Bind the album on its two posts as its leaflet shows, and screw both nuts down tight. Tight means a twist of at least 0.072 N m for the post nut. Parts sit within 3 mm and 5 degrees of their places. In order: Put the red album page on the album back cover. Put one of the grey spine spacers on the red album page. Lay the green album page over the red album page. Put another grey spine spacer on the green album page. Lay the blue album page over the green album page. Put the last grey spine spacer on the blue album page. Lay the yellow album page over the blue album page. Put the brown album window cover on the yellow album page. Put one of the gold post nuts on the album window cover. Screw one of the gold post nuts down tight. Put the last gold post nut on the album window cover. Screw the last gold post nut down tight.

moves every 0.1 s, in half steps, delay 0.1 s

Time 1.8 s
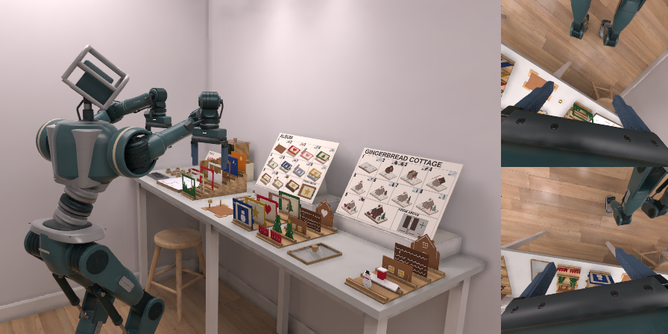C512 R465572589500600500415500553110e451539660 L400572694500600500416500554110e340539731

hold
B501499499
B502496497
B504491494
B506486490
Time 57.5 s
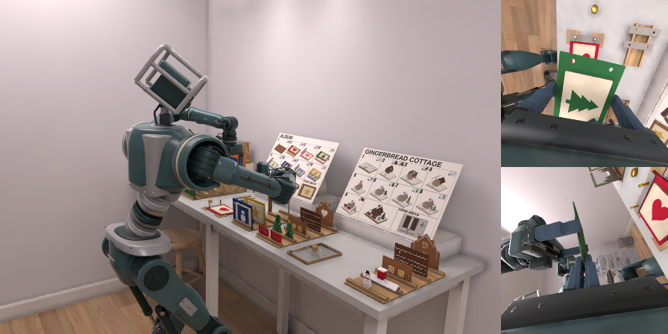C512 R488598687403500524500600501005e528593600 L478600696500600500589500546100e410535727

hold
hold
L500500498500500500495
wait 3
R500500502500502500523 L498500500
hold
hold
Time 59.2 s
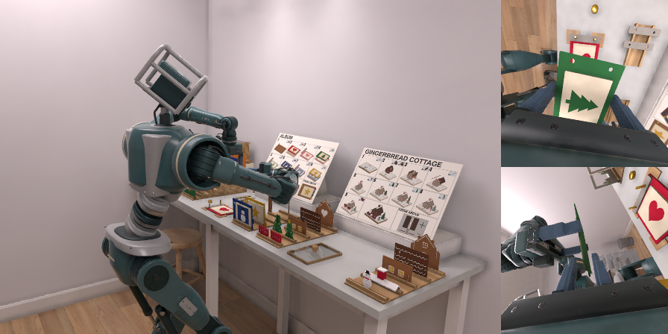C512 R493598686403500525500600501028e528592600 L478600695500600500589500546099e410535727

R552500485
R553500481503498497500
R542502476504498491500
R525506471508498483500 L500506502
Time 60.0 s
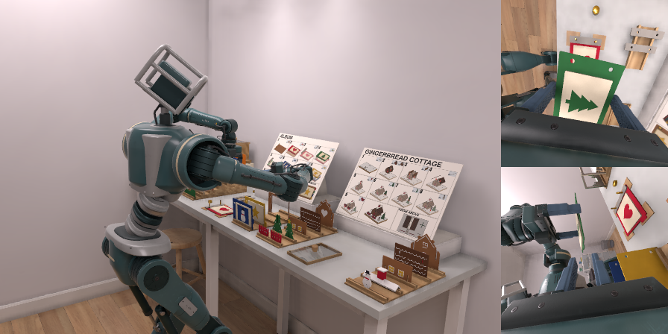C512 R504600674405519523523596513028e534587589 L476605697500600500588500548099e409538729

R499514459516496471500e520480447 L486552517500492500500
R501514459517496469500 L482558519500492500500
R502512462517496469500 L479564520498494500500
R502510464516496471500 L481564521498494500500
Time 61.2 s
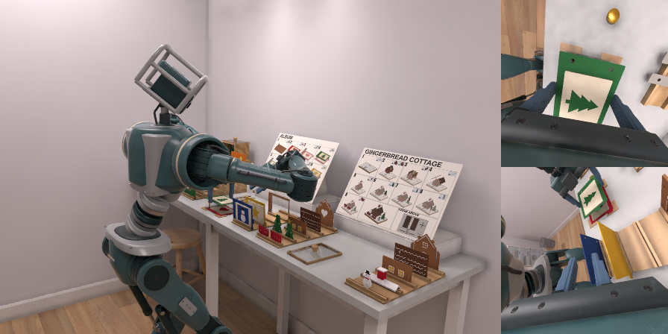C512 R504607649434567534574549547028e540578555 L469635705500600499583501557099e405551733

R504508464516496471500 L500512500
R504508464516496471500 L500508500
R502508464516496471500
R502508462516498471500
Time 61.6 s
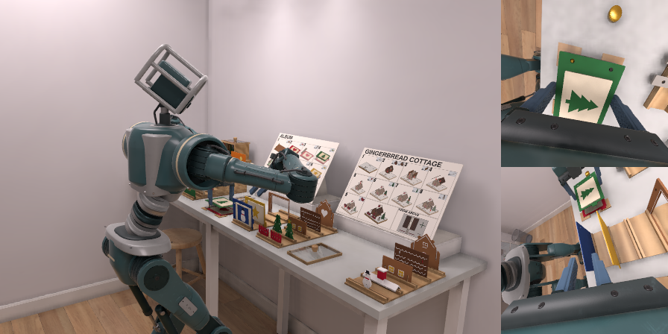C512 R505608641449575542581525554028e537575543 L469637705500600499583501556099e405552733

R502504462516498471500
R501502465514496472500
R500502471513496476500
R501504478510498482500
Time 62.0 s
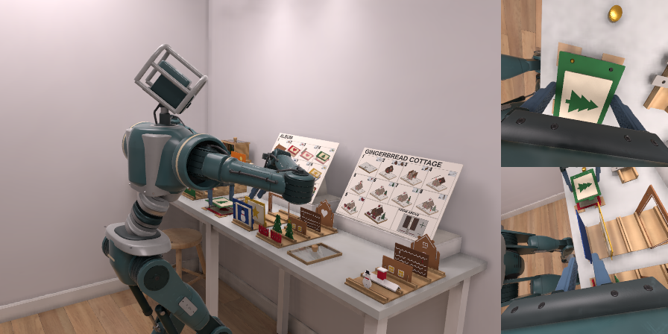C512 R505609634464579550582501557028e533573532 L469637705500600499583501556099e405552733

R502502482507498487500
R502502490504498493500
hold
hold
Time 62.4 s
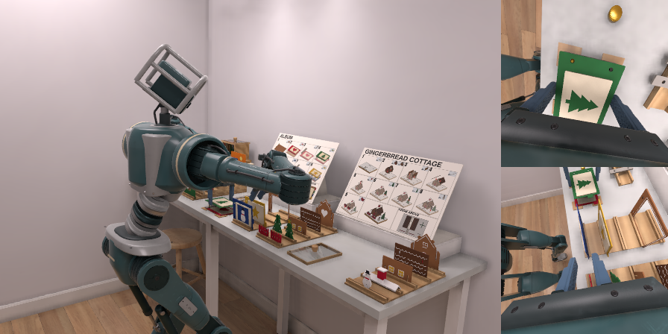C512 R505610631469579552581494558028e531572528 L469637705500600499583501556099e405552733

R500500500
hold
L500502498
hold
L499504496
L498504498
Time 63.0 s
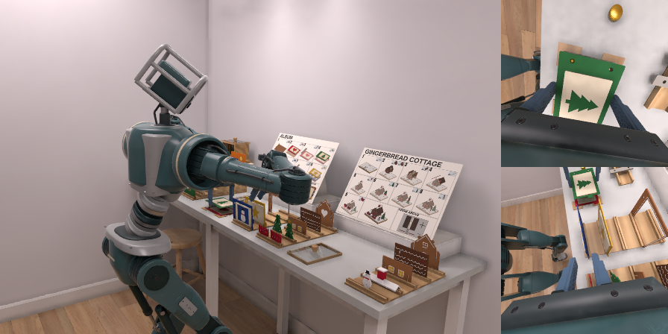C512 R505610631469580552581494558028e531572528 L469638705500600499583501556099e406552733

L500504500
L500504500
L500506500
L500506500
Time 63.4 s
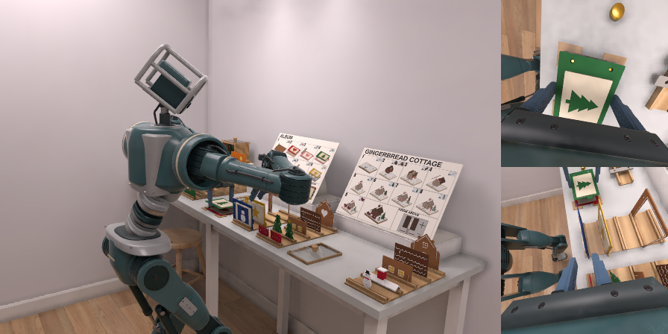C512 R505610631469580552581494558028e531572528 L469639705500600499583501556099e406553733

L500506500
L500508500
L500508500
L500508500
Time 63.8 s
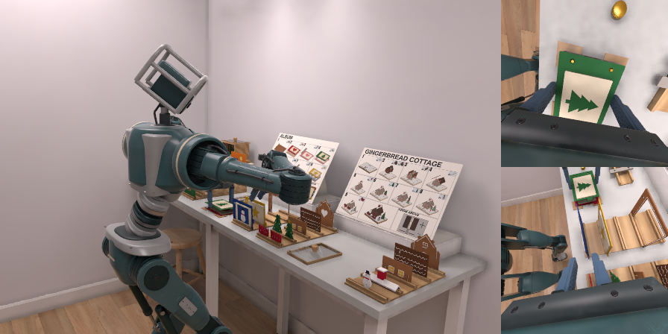C512 R505610631469580552581494558028e531572528 L469640705500600499583501556099e406553733

L500510500
L500510500
L500512500
L500512500
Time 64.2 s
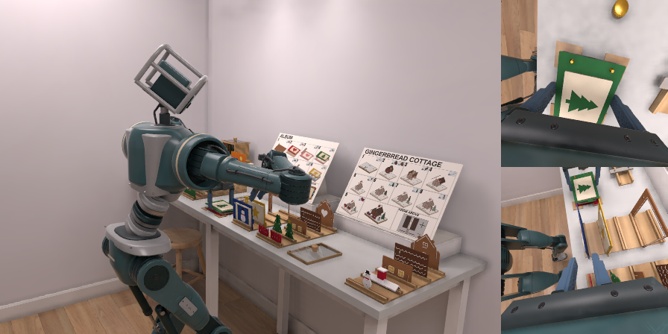C512 R505610631469579552581494558028e531572528 L469642705500600500582500557099e407554733

L500512500
L500500500500500500500
hold
hold
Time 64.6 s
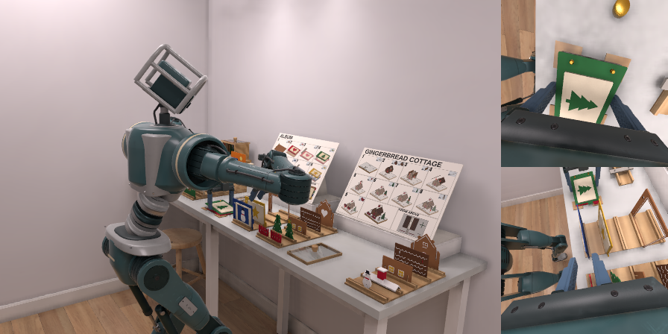C512 R505610631469580552581494558028e531572528 L469642705500600500582500557099e407554733

hold
hold
L500500500500500500514
hold
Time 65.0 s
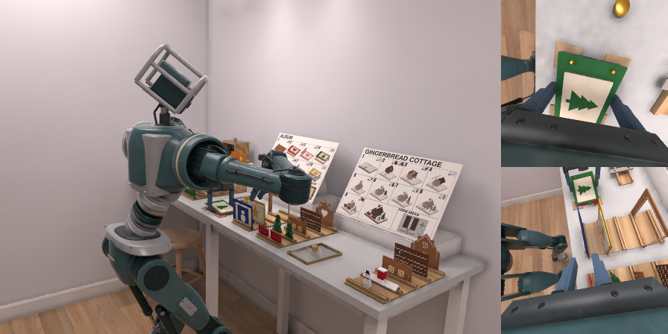C512 R505610631469580552581494558028e531572528 L469642705500600500582500557104e407554733

hold
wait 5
L500500500500500500497
hold
L500500500500500500497
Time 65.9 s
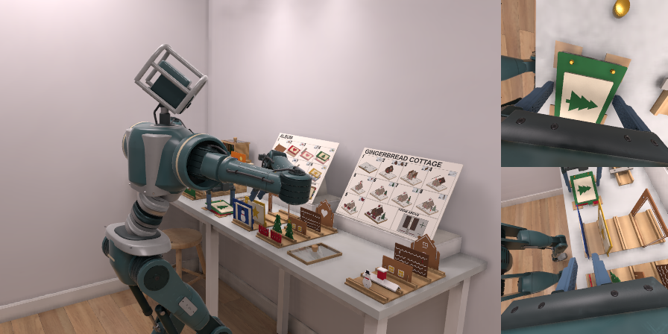C512 R505610631469580552581494558028e531572528 L469642705500600500582500557107e407554733

hold
L500500500500500500497
hold
L500500500500500500497
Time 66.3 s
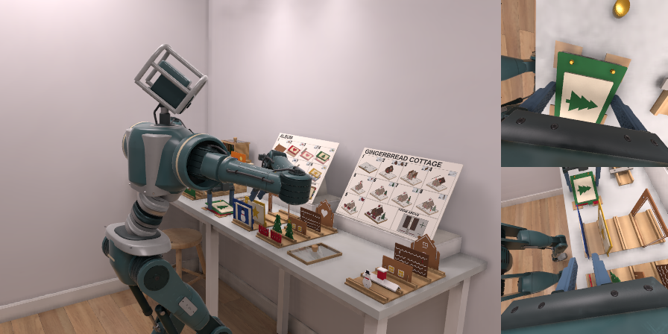C512 R505610631469580552581494558028e531572528 L469642705500600500582500557102e407554733

hold
L500500500500500500497
hold
L500500500500500500497
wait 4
L502500500
hold
L502502498
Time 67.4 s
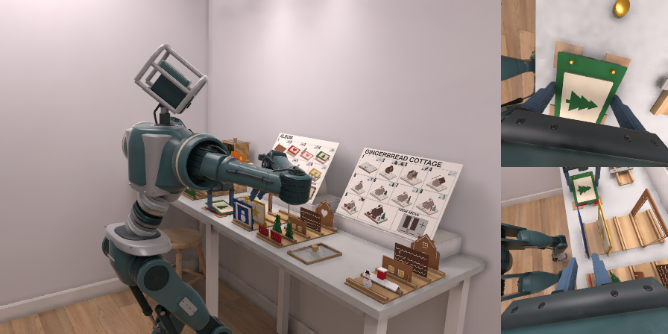C512 R505610631469580552581494558028e531572528 L469642705500600500582500557099e407554733

L500504498
L500506500
L500508500
L500512500
L500500500
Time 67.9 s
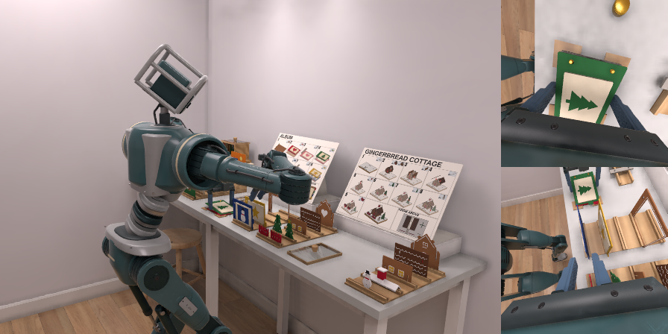C512 R505610631469579552581494558028e531572528 L469643705500600500582500557100e408555733

hold
hold
hold
hold
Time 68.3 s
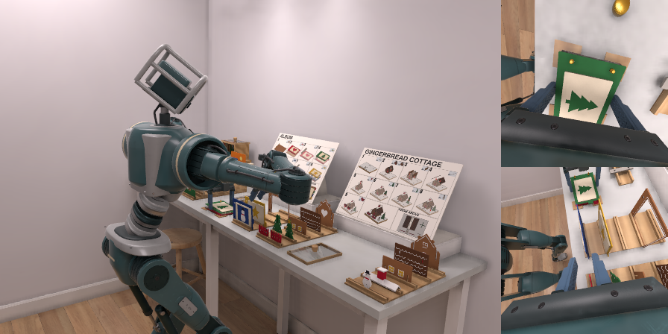C512 R505610631469580552581494558028e531572528 L469643705500600500582500557099e408555733

hold
L500500500500500500511
hold
hold
hold
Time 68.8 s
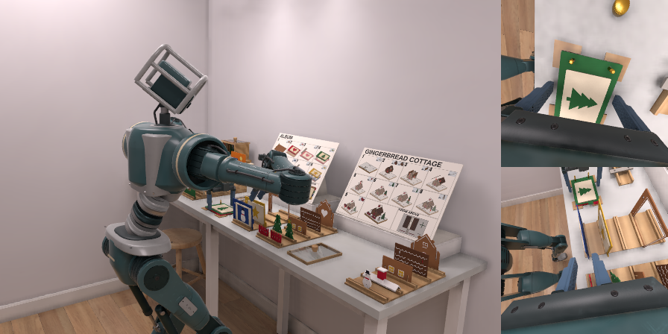C512 R505610631469580552581494558028e531572528 L469643705500600500582500557110e408555733

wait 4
L500494500
L500486500
L500476500
L502470500
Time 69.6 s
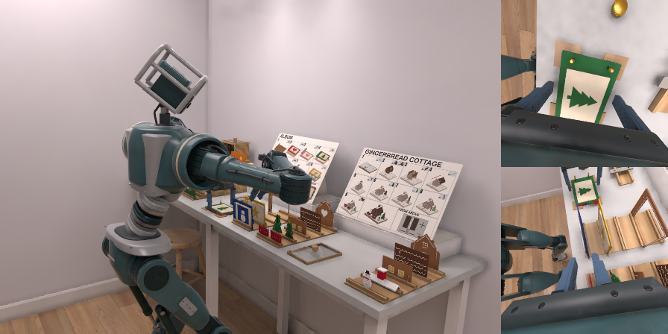C512 R505610631469580552581494558028e531572528 L469641705500600500582500557110e407554733

L507470508
L513472517
L523482534
L533496548
